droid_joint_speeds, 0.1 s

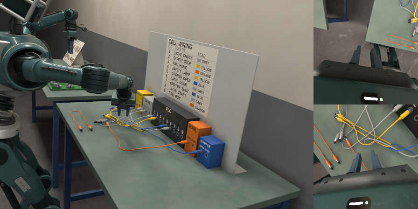R joints 98 59 -109 112 -83 48 -15, 468 -171 107, 23 45 -86, 90 -44 1, 28. L joints 151 76 -120 115 115 -111 40, 328 360 314, 0 0 -100, 0 -100 0, 28. Torso joints 407. Base. Camera -56 -1381 572, 48 83 -29, 88 -47 11

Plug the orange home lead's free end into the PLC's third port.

[-0.23, -0.33, 0.01, 0.10, -0.03, -0.07, -0.30, 0.75, 0.00, 0.00, 0.00, 0.00, 0.00, 0.00, 0.00, 0.75, 0.000, 0.000, 0.000, 0.00]
